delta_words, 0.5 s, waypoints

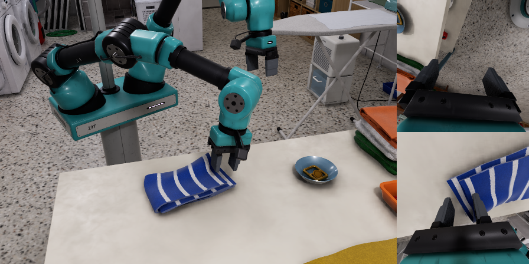R 54 578 752, -17 98 -6, -93 -19 -32, 40. L 187 446 1063, 8 98 -17, -43 19 88, 92. Camera 1513, -1 54 84, 100 2 0

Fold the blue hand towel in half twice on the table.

R left 4 up 18 near 21 tipaway 2 ccw 7 tipright 4 open 10 L right 0
